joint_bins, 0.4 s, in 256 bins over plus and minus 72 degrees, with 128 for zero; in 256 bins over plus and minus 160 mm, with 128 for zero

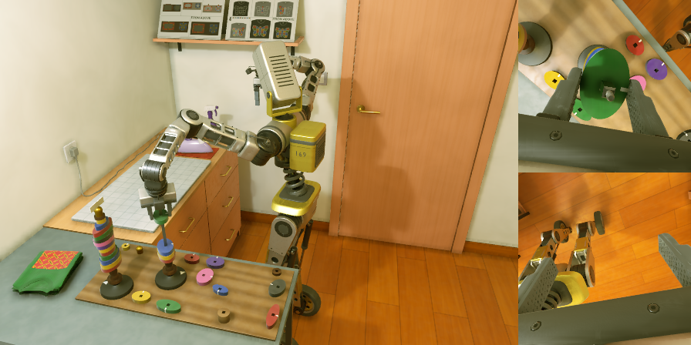R joints 1 118 36 120 -47 103 -136, 272 -297 1256, 0 0 -100, 0 -100 0, 110. L joints 124 29 90 79 66 96 -153, 244 614 1137, 22 -24 -95, -74 -67 0, 49. Torso joints 481. Base. Camera -535 1504 1894, 37 -80 -47, -91 -41 -2

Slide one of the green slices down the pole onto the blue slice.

128 128 128 128 128 128 128 255 152 154 145 112 115 132 134 110 127 128 128 128
